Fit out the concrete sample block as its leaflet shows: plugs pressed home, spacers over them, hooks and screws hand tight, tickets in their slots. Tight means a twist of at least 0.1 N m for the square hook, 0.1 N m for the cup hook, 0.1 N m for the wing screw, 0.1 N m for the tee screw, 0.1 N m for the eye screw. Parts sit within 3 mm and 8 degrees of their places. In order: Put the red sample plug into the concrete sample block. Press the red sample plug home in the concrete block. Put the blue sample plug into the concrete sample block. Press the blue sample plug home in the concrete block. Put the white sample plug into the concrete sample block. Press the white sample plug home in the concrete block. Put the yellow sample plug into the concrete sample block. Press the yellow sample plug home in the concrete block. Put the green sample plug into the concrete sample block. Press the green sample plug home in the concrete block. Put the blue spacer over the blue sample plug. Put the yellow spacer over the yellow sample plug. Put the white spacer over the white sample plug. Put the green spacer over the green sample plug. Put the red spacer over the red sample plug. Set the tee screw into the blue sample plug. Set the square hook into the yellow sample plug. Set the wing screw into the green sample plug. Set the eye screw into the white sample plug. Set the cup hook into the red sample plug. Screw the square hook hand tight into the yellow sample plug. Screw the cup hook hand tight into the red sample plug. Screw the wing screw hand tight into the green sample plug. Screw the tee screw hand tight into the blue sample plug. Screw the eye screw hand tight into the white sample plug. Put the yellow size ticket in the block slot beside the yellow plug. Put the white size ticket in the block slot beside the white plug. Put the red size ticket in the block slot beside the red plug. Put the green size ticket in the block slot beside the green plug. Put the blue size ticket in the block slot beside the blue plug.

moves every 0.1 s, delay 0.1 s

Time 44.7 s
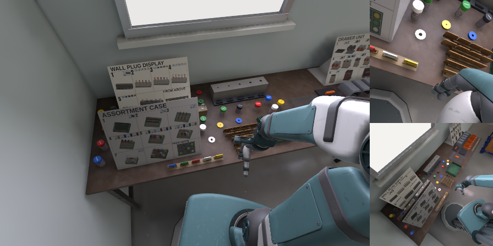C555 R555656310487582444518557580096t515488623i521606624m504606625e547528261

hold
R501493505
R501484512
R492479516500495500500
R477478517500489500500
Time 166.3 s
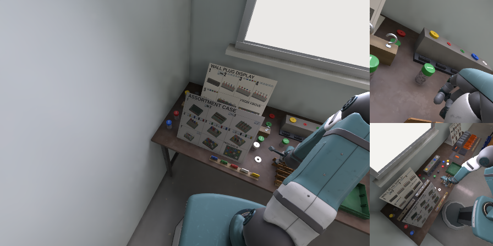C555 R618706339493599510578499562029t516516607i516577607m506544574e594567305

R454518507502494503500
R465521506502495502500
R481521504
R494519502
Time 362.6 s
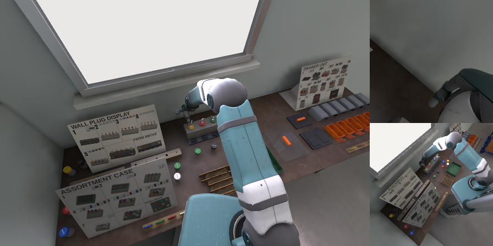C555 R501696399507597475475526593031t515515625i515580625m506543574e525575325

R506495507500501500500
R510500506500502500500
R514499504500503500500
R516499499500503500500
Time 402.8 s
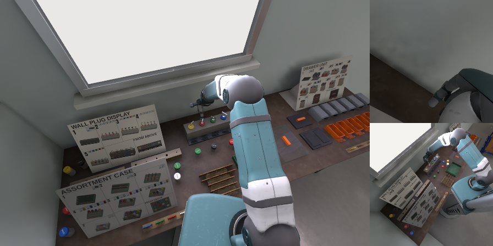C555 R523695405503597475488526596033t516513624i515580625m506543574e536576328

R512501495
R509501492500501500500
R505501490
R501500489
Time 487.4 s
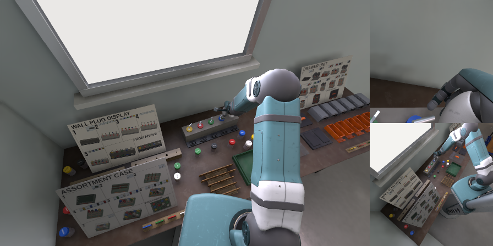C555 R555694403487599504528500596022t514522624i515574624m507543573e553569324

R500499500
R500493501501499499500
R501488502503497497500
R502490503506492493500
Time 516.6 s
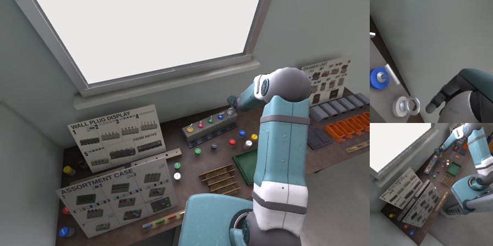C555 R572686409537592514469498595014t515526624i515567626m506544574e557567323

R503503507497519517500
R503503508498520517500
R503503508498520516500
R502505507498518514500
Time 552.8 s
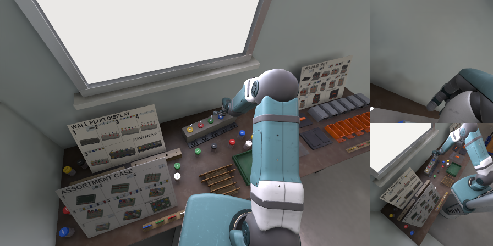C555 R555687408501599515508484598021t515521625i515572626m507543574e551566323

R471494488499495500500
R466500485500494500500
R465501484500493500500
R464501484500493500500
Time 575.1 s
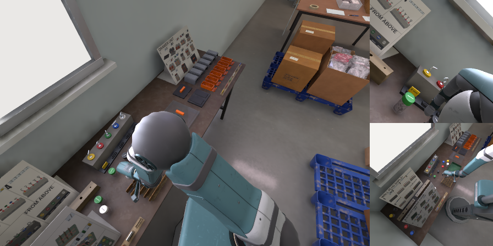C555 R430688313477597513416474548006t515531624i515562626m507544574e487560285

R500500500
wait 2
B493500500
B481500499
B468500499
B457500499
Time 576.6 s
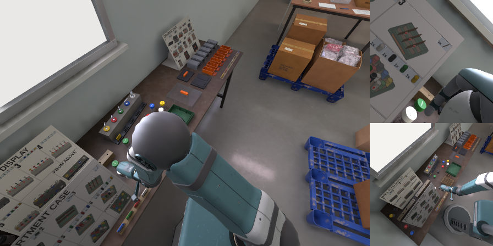C555 R430688314477597513416474548006t515531624i515562626m507544574e487560284

B480500499
hold
hold
hold
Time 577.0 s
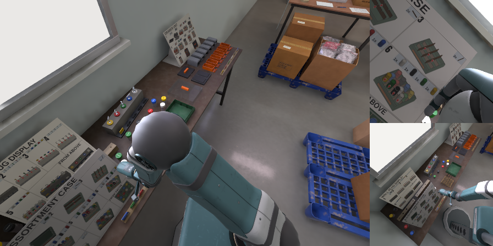C555 R430688314477597513416474548006t515531624i515562626m507544574e487560285

hold
hold
hold
hold
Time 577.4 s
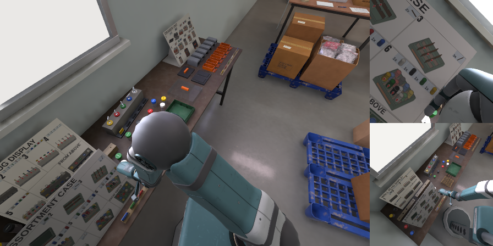C555 R430688313477597513416474548006t515531624i515562626m507544574e487560285

R510506499499501498500t500498500i500502500
R520513497498502496500
R531521498497503494500
R538528498496504492500
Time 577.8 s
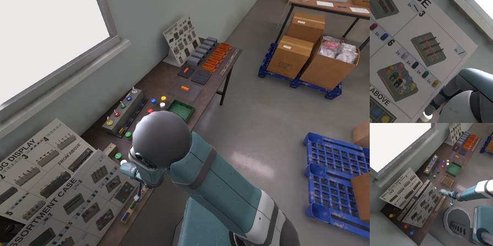C555 R436692312481598511416478550009t515530624i515563626m507544574e487561287

R535531499496504493500
R528531500497503494500
R517527500498502496500
R507522500
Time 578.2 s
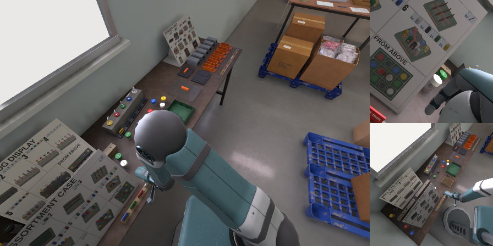C555 R450706311491599506417489555009t515530624i515564626m507544574e484570293

R502512500
hold
hold
R496504500500499500500
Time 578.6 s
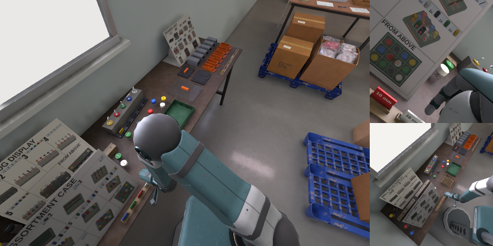C555 R451710311492600506418490556009t515530624i515564626m507544574e483572294

R493510500
R494512500500499500500
R497510500
R500506500
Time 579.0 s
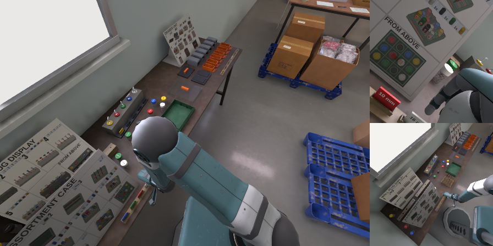C555 R449714311492600506417490555009t515530624i515564626m507544574e481577294

hold
R500500500
hold
Rt500506500i500494500
R500500499
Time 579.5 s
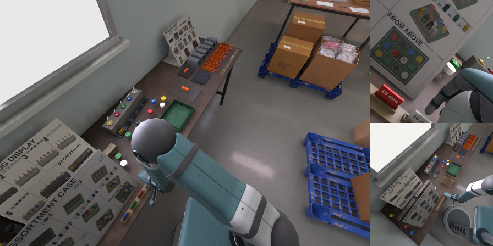C555 R448715311492600506417490555008t515531624i515563626m507544574e481578295

R499500498t500505500i500494500
Rt500505500i501494500
Rt500505500i501494500
Rt500505500i501494499
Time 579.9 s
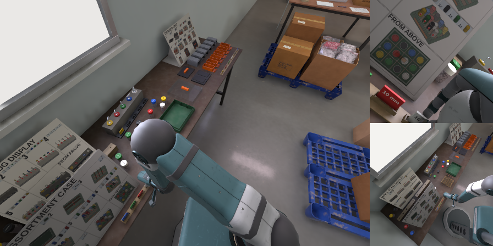C555 R448715311492600505417490555000t515538625i516555626m507544574e480578294

Rt500505500
Rt501503499i501495499
Rt501506498i501493498m500500497
hold
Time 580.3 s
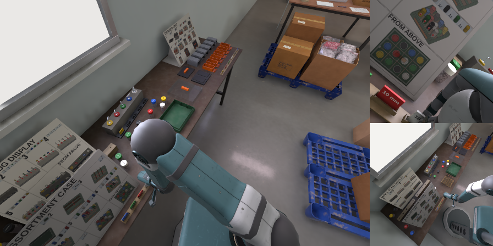C555 R448715311492600505417490555000t515539625i517553626m507544573e480578294

R500498500t500507498i501492498m500500497
R500496500m500500497
R500491500
R499487499i501494498m500500497
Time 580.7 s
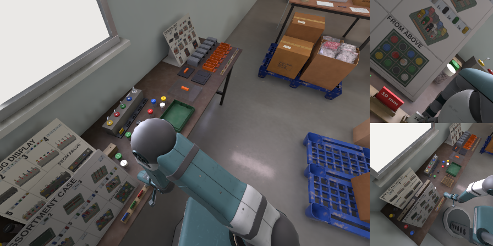C555 R448713311492600506417490555000t515538625i517551626m507544569e481576294

R499485499
R500486499500500500500
R500491499
hold
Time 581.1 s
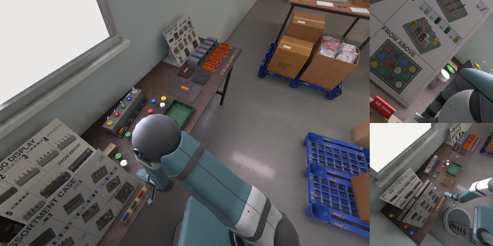C555 R448708311491599505417490555000t515538625i517551625m507544567e483570292

R500499500
hold
R500498500
R501491499
R501483499
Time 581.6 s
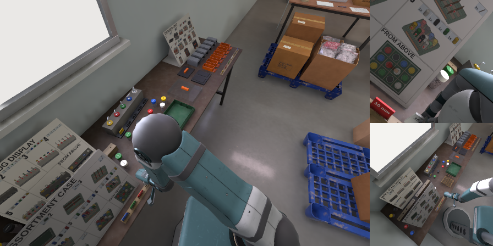C555 R448707311492599505417490555000t515538625i517551625m507544567e484569291

R501475500
R501472500t502508497i501496499m500500499
R500476501
R500483501
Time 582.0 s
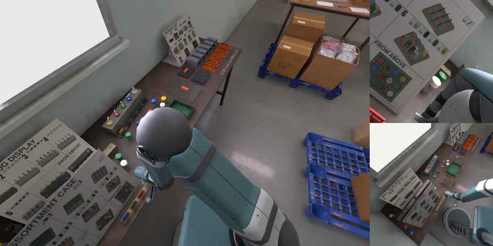C555 R448696311491599505417490555000t515538625i517551626m507544567e490559288

R500491500
R500497500
hold
hold
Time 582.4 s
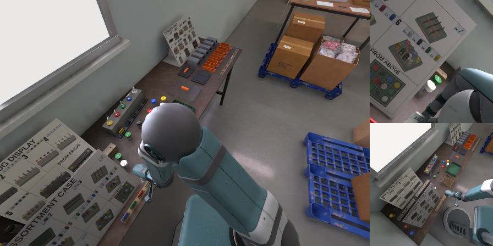C555 R448693311492599505417490555000t515539624i517552626m507544566e492557287

B502500500
B507500499
B515500498
B524500497
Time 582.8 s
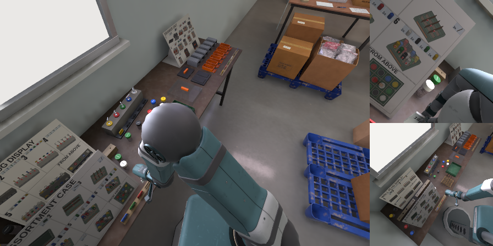C555 R448693311492599506417490555000t515539624i517552626m507544566e492557288

B532500496
B539500494
B546500493
B552500493
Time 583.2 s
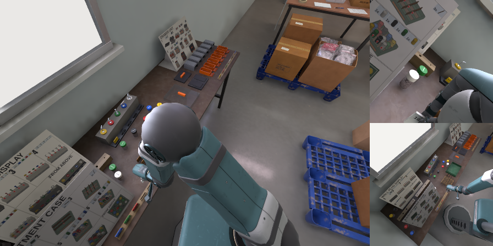C555 R448693311492599506417490555000t515539624i517552626m507544566e492557287

B557500492
B561499491
B565499490
B568499492
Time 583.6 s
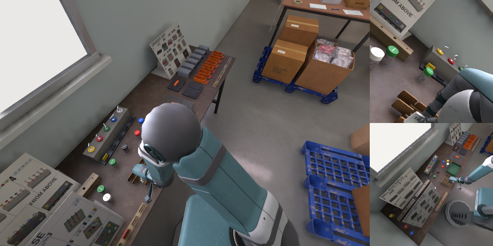C555 R448693311492599505417490555000t515539624i517552626m507544566e492557287

B570500492
B571499491
B570499490
B569499492
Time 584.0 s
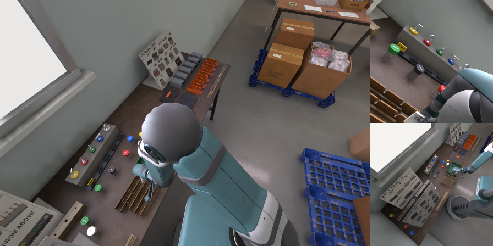C555 R448693311492599505417490555000t515539624i517552626m507544566e492557287

B567500492
B564500492
B560499491
B555499491
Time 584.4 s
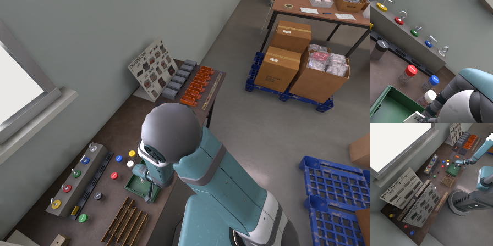C555 R448693311492600505417490555000t515539624i517552626m507544566e492557287

B549500494
B543500496
B536500495
B529500496
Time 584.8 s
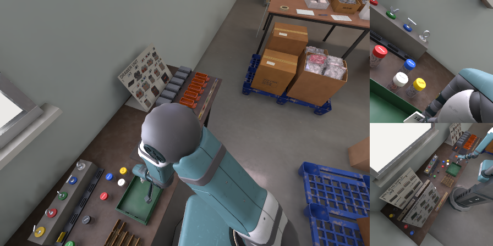C555 R448693310492600505417490555000t515539624i517552626m507544566e492557286

B521500497
B512500498
hold
hold
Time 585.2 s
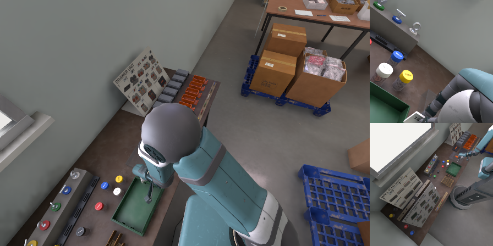C555 R448693310492600505417490555000t515539624i517552626m507544566e491557286

hold
hold
R499500501
R490499500501499501500
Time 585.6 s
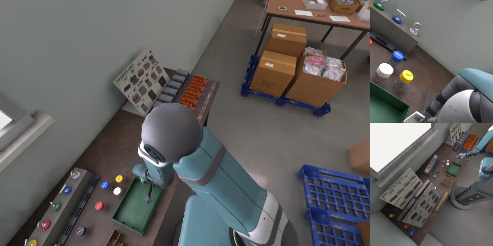C555 R448693311492599505417490555000t515539624i517552626m507544566e491557287

R479497500502497502500
R467495500503495503500
R457494500503495504500
R452495499503495505500
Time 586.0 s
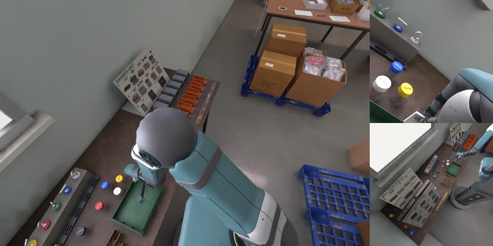C555 R434691311487599508414485549000t515539624i517552626m507544566e488559284

R451498499503495506500
R450501499503495506500
R450505499503495505500
R450510500503495505500
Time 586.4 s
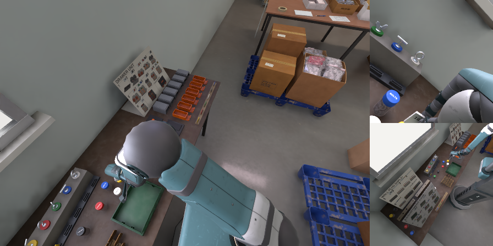C555 R412692312479597511412476541000t515539624i517552626m507544566e481566283

R451513500503496506500
R453515499503496506500
R454516498502497506500
R458517498502497506500
